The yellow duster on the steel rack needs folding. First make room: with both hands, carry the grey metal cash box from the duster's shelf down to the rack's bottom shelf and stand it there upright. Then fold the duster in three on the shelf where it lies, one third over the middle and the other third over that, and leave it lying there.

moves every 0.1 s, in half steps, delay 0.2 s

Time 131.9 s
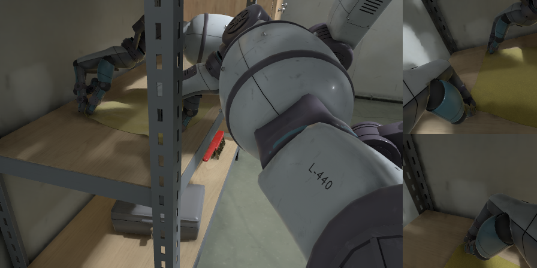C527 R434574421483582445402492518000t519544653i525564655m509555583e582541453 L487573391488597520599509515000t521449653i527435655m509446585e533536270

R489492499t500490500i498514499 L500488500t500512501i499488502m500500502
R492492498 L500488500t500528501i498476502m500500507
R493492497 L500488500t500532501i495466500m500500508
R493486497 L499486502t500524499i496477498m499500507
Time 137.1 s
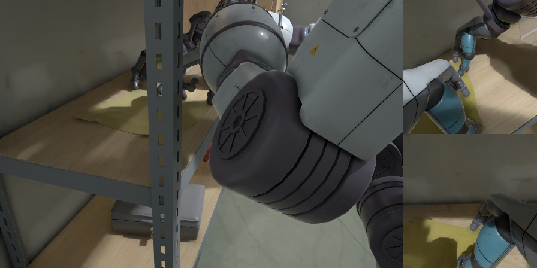C527 R465575466479575437405500532038t522517653i521598654m509554593e613535472 L498574447509598515591498459037t523482653i521403654m508446593e523537314

R505512498499498497500t500515499i502485499m500499496 L496512503t499484498i502514498m501501496
R505512498t501523496i503478496 L496512503t501477496i503522496
R505510498501500498500t500523496i502478496m500500496 L497510501497500496500t501480496i503521496m500500496
R505508498t499513498i501488498m500500496 L496508500t501488498i502513498m500500496
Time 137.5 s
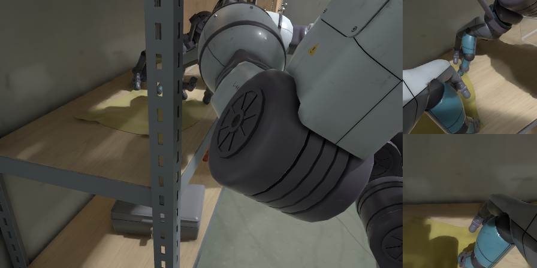C527 R465575466480575437405501531025t523526653i523589654m509554590e613534473 L498574448509598515591498459022t522471652i522411653m509447590e522536314

R504506500t498503501i500499501m500500496 L495506502t499497501i500502501m500500496
R504506500t497498502 L496508500t499502502i499498502
R505508498t497495502i499505502 L496510500t499503502i499496502
R505508498t497492502i499506502m500500503 L495510502t499506502i499494502m500500503
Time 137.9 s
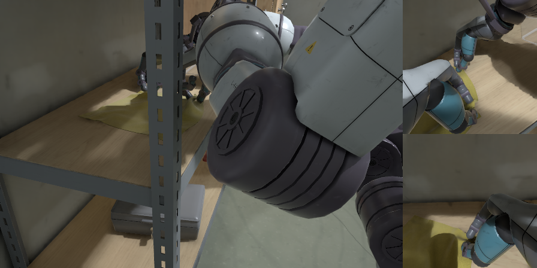C527 R466576466480575437405501531000t525544650i524574652m509554585e614534473 L497575448510598514591497460002t523459651i524425652m509447585e522536315

R505508498t496487502i498511502m500500506 L495512502t498510502i498489502
R505510498t497492502i499507502 L495512502t499507501i499492502m499497506
R505510498t496490502i498509502m499502504 L496512500499500497500t499508501i499491502m499498505
R505512498t496491502i499508502m499501503 L496512500t499508501i499491502m500500503
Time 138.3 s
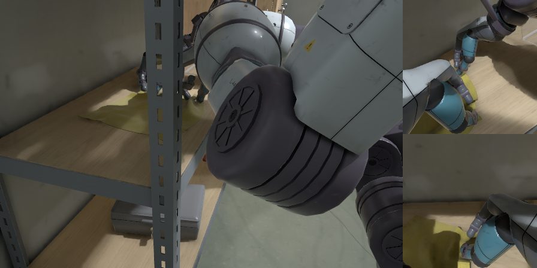C527 R467576466480575437405501532008t524538652i524579653m509553589e615534472 L496574449510598515591497459008t522462652i524422653m509447588e522536315

R505512498499498497500t495491502i498508502 Lt499507502i498490503m500500502
Rt495492501i498508501 Li498489503m500500502
Rt494493501i498507501 Li498488503
Li498487502m500500501
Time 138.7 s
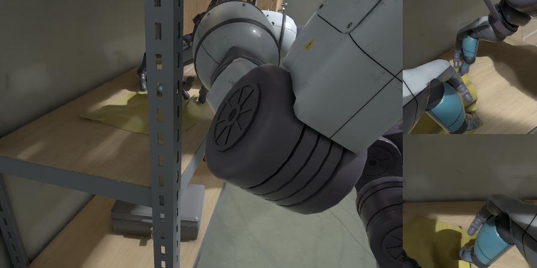C527 R468575465481575437405501531016t524532654i523583655m508554593e615534473 L496574449511598515591496459017t521470653i523421654m509446592e522536316

Rt494494500 Li498487502
Lt500499500i498487502
Rt493495500 Lt500498499i498487502
Li498486502
R499504502500500500500 Lt500498499
R500506500t493496500 Li498486501
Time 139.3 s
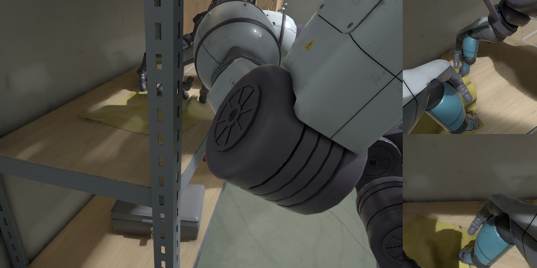C527 R468575465481575437405502531019t523531653i523584655m508554593e615534473 L496574449510598515591497459018t521470653i523418655m509445593e522536316

R500504500503500499500t494494500i498506500 Lt500499500i498486501
R504494497508500497500t495491499i500504499 Li498486501
R504486497513500495500t495487499i499505499 Li498487501
R504480495520500494500t499488499i500504499
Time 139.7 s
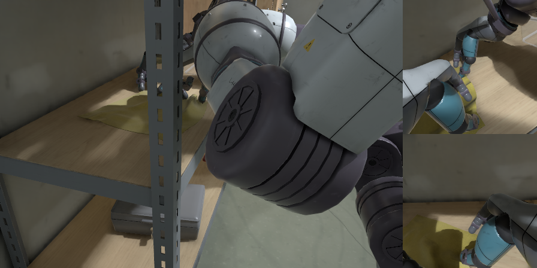C527 R468574465481576438405502531027t518526653i522591655m508554593e616534474 L496574449510598515591497459018t521469653i523416654m509445593e522536316

R503480493523500493500t504498500
R503486493520500494500t505503501 Lt500498500i499496501
R502492496513500495500 Lt500494499i500504500m500500498
Lt501491498i501508499m500501496
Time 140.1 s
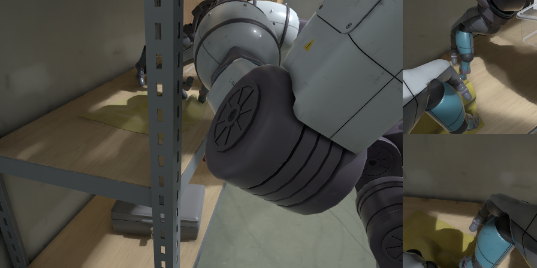C527 R469571464484584449405501531037t519517653i522595654m508554593e616533475 L496574449510598515591497459018t521469653i522414654m509445593e522536316

R499500502t501501500
Lt500497499i500505499m500500496
Lt500501501i500501500m500500496
Lm500500496
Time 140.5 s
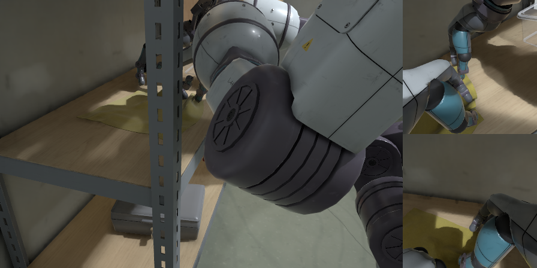C527 R470570464485586452405501531034t521521654i522595654m508554593e616532476 L495574449510598515591497459007t522460651i523420654m509446589e521536316

R500508500 Lt500503501i500499501m500500497
R503520504500504500500 Lm500500499
R505530503 Lm500500501
R505532503502504501500 Lm500500503
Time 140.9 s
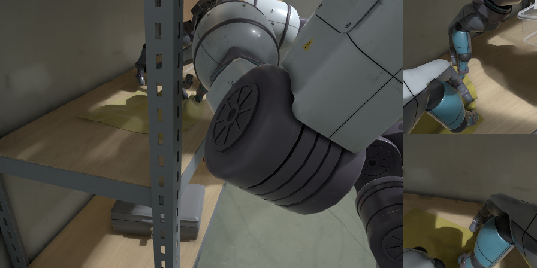C527 R470572465485586452405501532034t521521653i522595654m508554593e617533475 L495574449510598515591497459009t522463653i523420654m509446585e521536316

R503528504 L501514498m500500504
R502520501500502500500 Li500498500
Lm500500502
R501514498t496500500i499501500 Lm500500502
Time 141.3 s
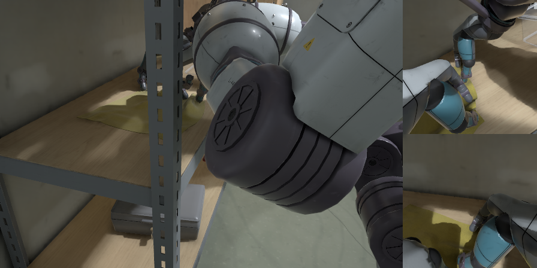C527 R470575465484587453406500534034t524520653i522595654m508554593e618533474 L495574449510598515591497459010t522463653i523419654m509446588e521536316

R501512498
hold
Rt495499500 Li499499501
Lt499501501m500500501
Ri499501500
Rt494499499
hold
R501512498t497500500
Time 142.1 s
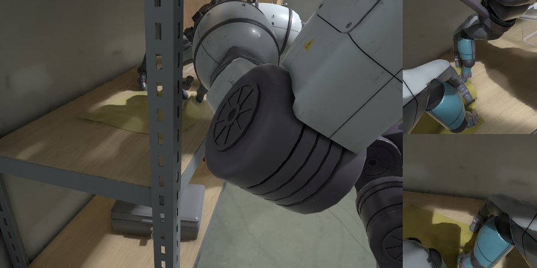C527 R470575465483586452406501534034t523521653i522596654m508554593e618533474 L495574449510598515591497459010t522463653i523419654m509446591e521536316

R501510498t498506500i500495500m500500499 L501512498t500502500m500499501
R503510499t499513499i501487499m501500496 Lt500503500
R503510499t500521497i503479497 Lm500500502
R503510499t500524495i503478495m500500496
R503508499t499518496i502485497m500500496 Lt500502500i500498501
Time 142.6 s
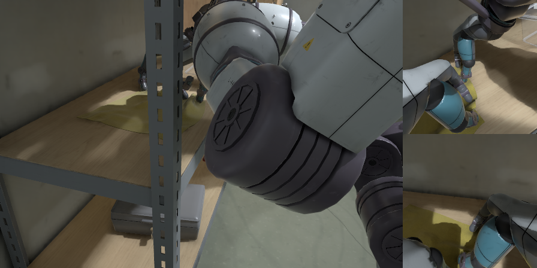C527 R471575465483586452406501534029t523524653i522592654m508554591e618533474 L495574449510598515591497459012t522464653i523419654m509446592e521536316

R503506499t498508499i500495500m500500496
R503506499t498499501i499503502m500500496 L501510498t499501500
R500508500i499505502m500500498 Li499497501
R503510499t498493502i499508502m500500502
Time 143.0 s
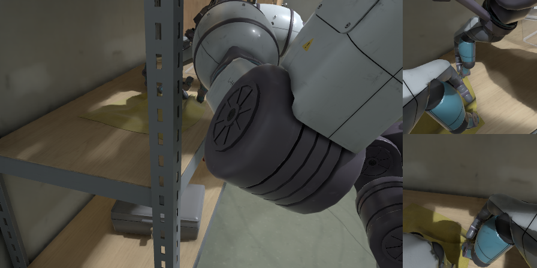C527 R472576465484586453406501534000t524544650i525571651m509554586e619533474 L495574449510598515591497459013t522467653i523419655m509446593e521536316

Rt497490503i499509503m500498505 Li499496501
R504510497t497488503i499510503m500498506
R504512497499498497500t496490503i498507502 Lt500499500
R505514498t496491502i498506501m500500503 L499512497i499496500
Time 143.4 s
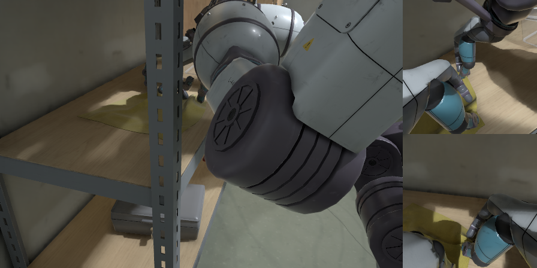C527 R472575465483586453406500534003t525542651i524576653m509554587e620533473 L495574449510598515591497459014t521467653i523419655m509446593e521536316

R505514498t497497501i499502500m500502503 L498512499i500501500
R505514498t498502500i500497500m500502501 Lt501496499i501505499m500500499
R505514498t498509498i501491498m500501498 L496512500t501490498i501511498m500500496
R505514498t499516495i502483495m500499496 L496512500t502483495i503517495m500501496
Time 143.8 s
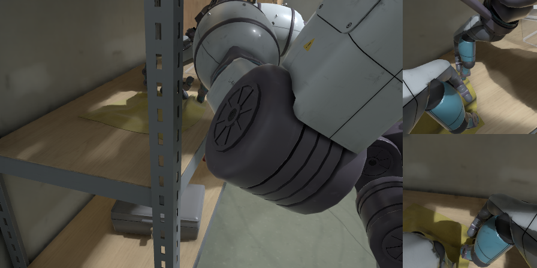C527 R472575464484586452406501533009t524538653i523581654m509553592e620533474 L495574449510598515591497459013t521466653i523419655m509446593e521536316

R505512498t500521493i503480493m500500496 L497510501t502480494i504520493m500500496
R503508499m500500496 L496508500t502484495i503516495m500500496
R503508499i501492497m500500496 L497506501t501490497m500500496
Ri501491497m500500496 L497508501t501489496i502514495m500500496
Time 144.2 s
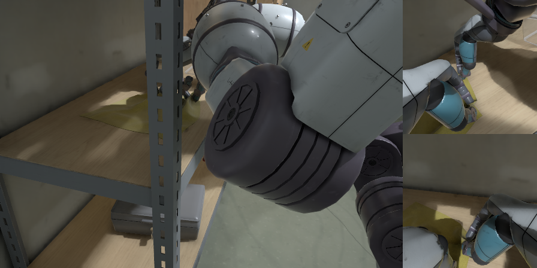C527 R474576464485586452406502533000t525546650i525567651m509554588e621533474 L494575449511598514591496459000t523452650i525430652m509446589e521536316

R503508499t499514496m500500496 L497510501t501487496i502515495m500500496
R503508499501500498500i502489497m500500496 L496510500t501486496m500500496
R503510499t499515495m500500496 L496512500i502515494m500500496
R503510499t499515495i502487496m500501497 L496512500t501484495i502516494m500499497
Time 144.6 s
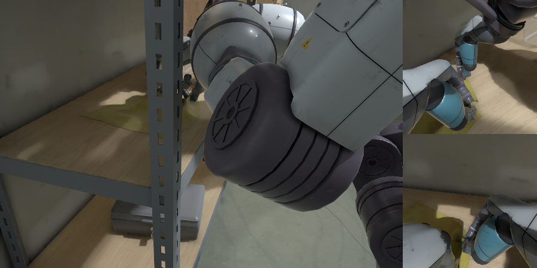C527 R474576464484586452406501533000t525548650i525568651m509554583e621533474 L494575449511598515591496459000t523452650i526431652m509446584e521536316

R504510497t499516494i502486495 L496510500m500499498
R504512497m500502499 L493510501m500498498
R504512497t499517494 Lt501483494i503517493
hold
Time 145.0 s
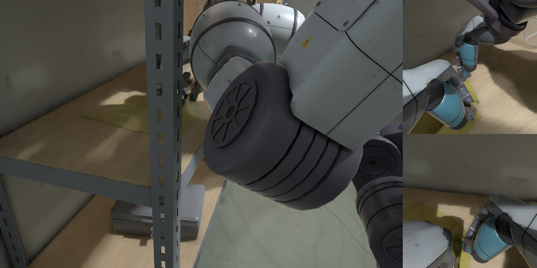C527 R475576464485586452406502534000t525548651i525568652m509555579e622533474 L493575450511598515591496459000t522453651i525432653m509445580e521535317

hold
Ri503485495
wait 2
Rt499518493i502484494
R502510496
Rt498519493
R501510498501498498500t498515495i501488496 L498510499500500500500t501487496i502513495
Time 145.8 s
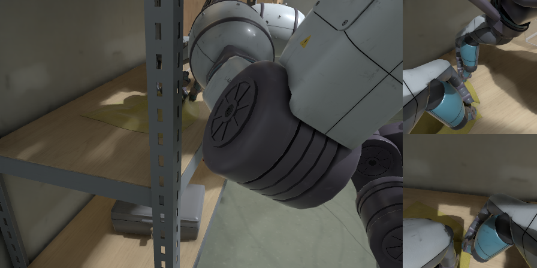C527 R475575464485586452406502534000t525547652i526567653m509556579e622533474 L493575450511598515591496459000t522453651i525432653m509444578e521535317

R501506498503498499500t498512496i501491497 L498506499504498502500t501490497i502510496
R502502496507498499500t498510497i501493498 L497502496508496502500t500492498i501508497
R500494496513500500500t498509497i501494498 L498494495515494501500t500494499i501507498
R496484494517500502500t498508498i501495499 L497486492520492501500t500495499i501506498
R494476490516500503500t498507498 L495480487525490503500t500496499i501506498
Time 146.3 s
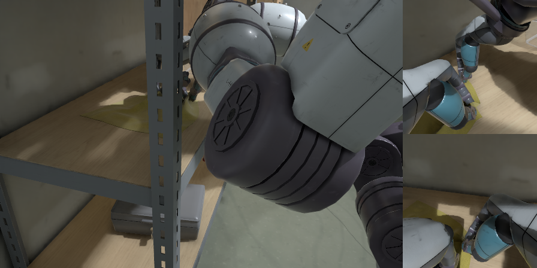C527 R475575464485588455405501533000t525548652i525567653m509556579e622533474 L493574450510598519592498461000t522452651i525432653m509444578e523537314

R491476491513500504500t498503499i500498499 L493478488524492505500t500499500i501503499
R493482492510500503500t498501500i500499500m500499501 L494486488518494504500t499500500i500502500m500500501
R494490495505500503500m500499502 L496492494513494502500t500501500i500501500m500501502
Rm500499503 L499498497m500501503
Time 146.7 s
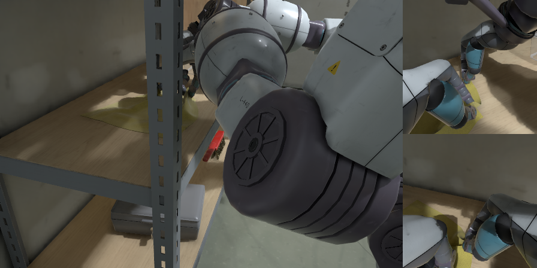C527 R474571462483592464406495533000t523549652i525568654m509556579e621534473 L492570448506594534594506466000t522453652i525431654m509444578e527539307

Rm500500504 Lm500501503e496498494
Rm500500503 Lm500500503
Lm500500503
Rm500500501 L500500500
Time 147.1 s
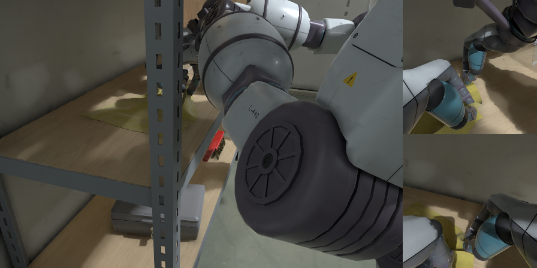C527 R473570462482592466406494533000t522549652i525568654m509555582e621534473 L491569448505592538595508469000t522454652i525432654m509445581e528540305

hold
R497498501504500502500 L499496497504500500500
R496492500509500504500 L500492496509498495500
R490484497514498509500m500499501 L500488491516494490500
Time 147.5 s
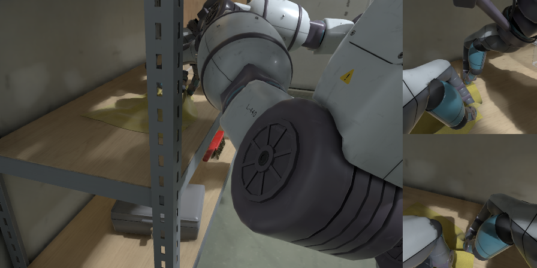C527 R473570462482592466406494533000t522549652i525568654m509555584e621534473 L491569448505592538595508469000t522454652i525432654m509445584e528539305

R488480497518498513500 L499484488520490485500
R485478495520498514500 L501482485525490485500
R484478492523498513500t500501500 L499480484527488486500
R482480487522500510500 L495484478528488489500e534512457
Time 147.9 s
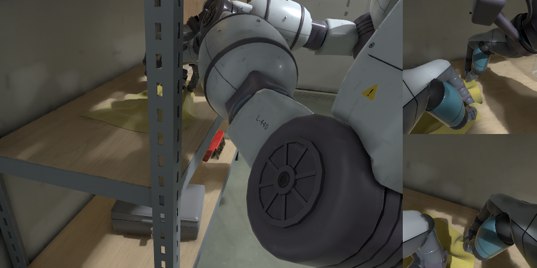C527 R471567462476594475406484530000t522549652i525568654m509554585e622535471 L491566446509587549596504474000t522454652i525432654m509445584e531541301

R483482481521500508500 L491486473531488491500e539510452
R482484473519502502500 L485490466532486493500t500499500e548510447
R482486469519502502500 L485492466531486495500t500498500i500502500m500500499
R484488472515502501500i500499500 L489494472525490499500t500497500m500500498
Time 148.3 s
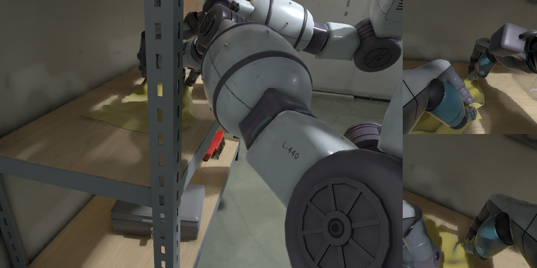C527 R467563460470595489407473526000t522549652i525568654m509554585e621537467 L490562442511574567598502483000t522454652i525432654m509445584e538543293

R491492482511502501500 L492498480516492499500i500503499m500500497
R495496491 L495500491510496498500m500500497
Rt500501500 L499500497504498500500
Lt500499500i500501500m500500501
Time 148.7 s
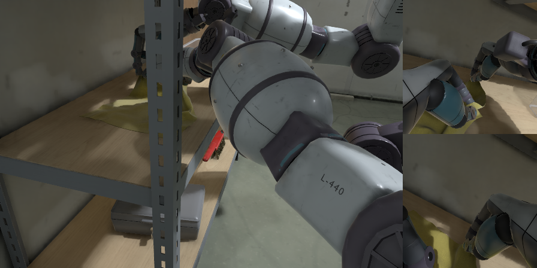C527 R464560455469595499408470525000t522549652i525568654m509554585e617541460 L488560438507562578599502490000t522453652i525432654m509445581e548545285

Lm500500502
Lm500500503
Ri500499500
Li500502500m500500502
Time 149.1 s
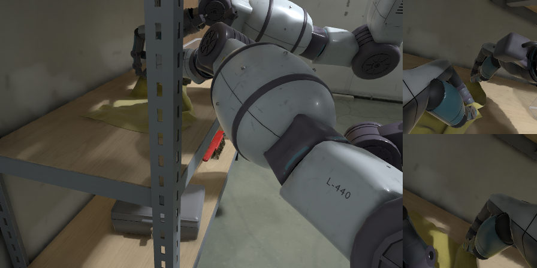C527 R464560455469595499408470525000t522550653i525568654m509554585e617541460 L488560438506562578599502490000t522453652i525431654m509445583e549545285

R502502501t500502500 L501502503
Ri500498499
Rt500503499i501497499 Lt500498500i500503499
Rt500504499i501496499m500501499
Ri501495499m500501497
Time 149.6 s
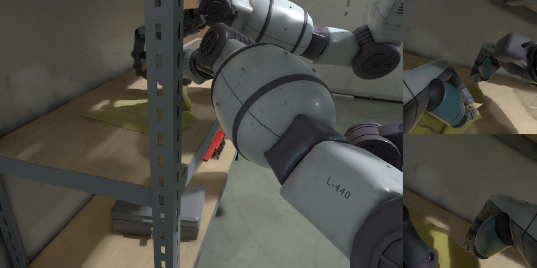C527 R464561455469595499408470525000t522550653i525568655m509554585e617541460 L488561438506562578599502490000t522453653i525432655m509445584e549546285

Rt500505498 Lt500497499
Rt501507498i501493498m500500496
Rm500500497
R501502503496498498500t500501499i500499499m500500499 L501500503t500496499i501505499
R503504508492494498500t499485501i498514501m500499506 L502498505497502501500m500500499
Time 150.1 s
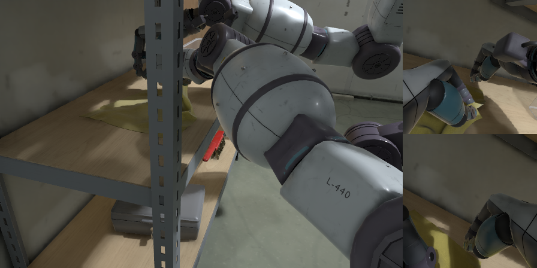C527 R464561455469595499408470525000t522551653i525567655m509555581e617541460 L488561438506562578599502490000t522453653i525432655m509445584e549545285

R507506517486490498500t500474501i497524501m499499511 L506496510497504501500m500500498
R512508521478486494500t500472501i497528500m499500511 L507494512495504502500
R513510524474484494500t500481499i498518499 L510494516495506502500t500495499
R512510526472484493500t500491499 L509492518495506502500m500500499
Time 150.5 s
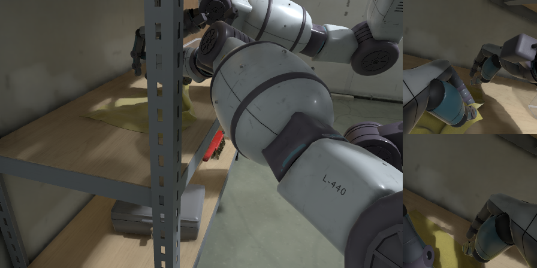C527 R465561456470595492407473523007t521539654i524579655m509554586e618538465 L488560439507563577599503489000t521453653i525432655m509445584e548545286

R513512528472482493500 L508492515495506502500
R513510528472482493500 L510492516495506502500i501505498
R511510528470482492500 L509492518493506501500t501494498i501506498
R512512526470482492500 L510492520493508501500e472492516
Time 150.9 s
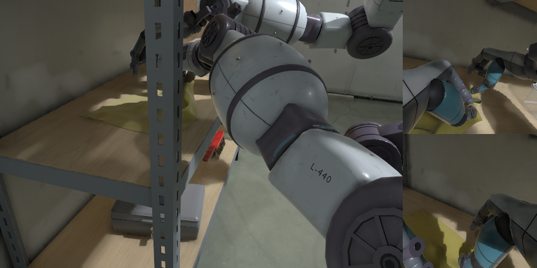C527 R468564460477593473403481516035t521520653i522596654m508555592e619529479 L490559442509566575599504485000t521453653i525432655m509445582e545545289

R510510529471482495500 L512490521492508503500e470492517
R513512528472484493500 L514490522492508503500e471492519
R511512528472484493500 L515488525492508503500t500495499
R510512525472484493500 L512488526492510503500
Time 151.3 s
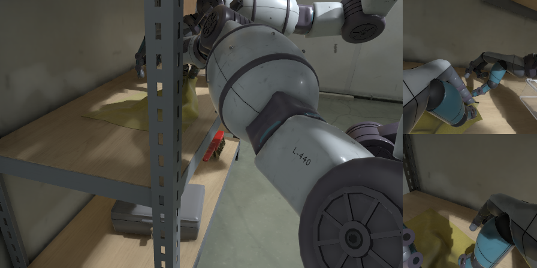C527 R471566465486587453401489507036t521520653i522597654m508555592e617521489 L492557446512570571598504480000t522453653i525432655m509445582e540544292

R508512520476486495500 L510492520493508501500
R506506514482490496500 L508494515496506500500
R505504509490494497500 L505494507
hold
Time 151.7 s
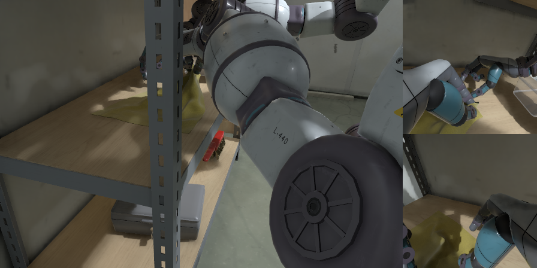C527 R473568469496577436400493498036t521520653i522597654m508555592e612521490 L495556451515574566596504474000t522453653i525432655m509445582e535542297

hold
hold
hold
hold
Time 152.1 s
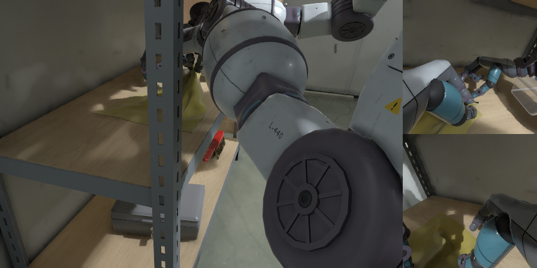C527 R474568470499574433400495496036t521520653i522597654m508555592e611521490 L496555452515574565596504473000t522453653i525432655m509445582e534542298

hold
R498498499 L498500499
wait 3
R505502503501502498500
R513502506501506494500
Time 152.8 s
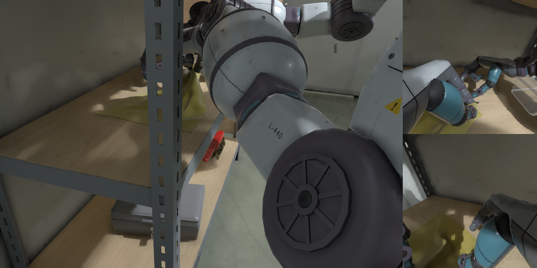C527 R474568470499574433400495496036t521520653i522597654m508555592e611521490 L496555451515574565596504473000t522453653i525432655m509445582e534542298

R519502511501510489500
R521506512499514488500
R519516511499514488500
R514520507499512488500
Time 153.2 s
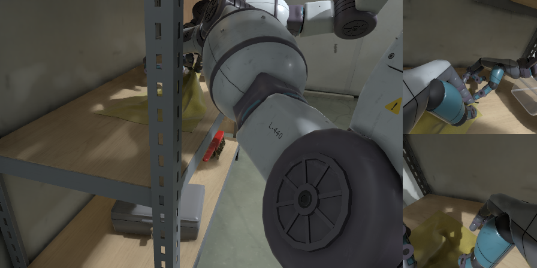C527 R476568472499575433400500501036t521520653i522597654m508555592e613520492 L496555451515574565596504473000t522453653i525432655m509445582e534542298

R509518504500508491500
R505514503
R504508502501502498500
hold
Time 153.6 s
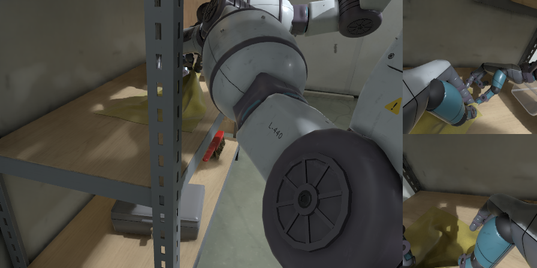C527 R479572473499574433401507509036t521520653i522597654m508555592e617519493 L496555451515574565596504473000t522453653i525432655m509445582e534542298

hold
hold
R500504500
R499510502
R497514501
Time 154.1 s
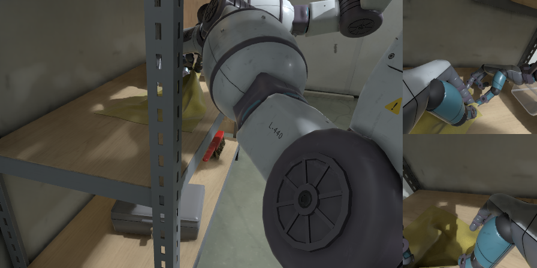C527 R479573473499574433401507509036t521520653i522597654m508555592e617519493 L496555451515574565596504473000t522453653i525432655m509445582e534542298

R497514501
R500512500
R502512501498502499500
R503510499
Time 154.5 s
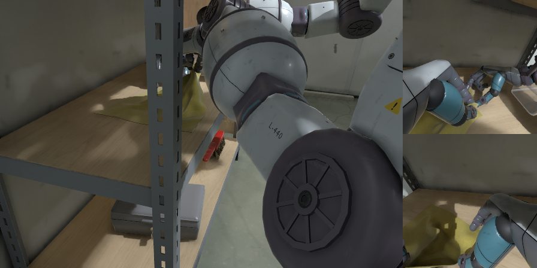C527 R479575474499574433401507509035t521520653i522596654m508555592e616520492 L496555451515574565596504473000t522453653i525432655m509445582e534542298

R501508498i498501500
R501506498
hold
L500500500
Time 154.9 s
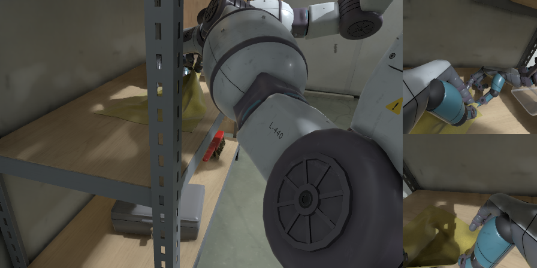C527 R479575474498574432401506510035t522520653i522595654m508555592e617520491 L496555451515574565596504473000t522453653i525432655m509445582e534542298

hold
R503508499501500498500i498502500
Ri498502501
L502500501
L504500500
Ri498502500 L509500500499502502500
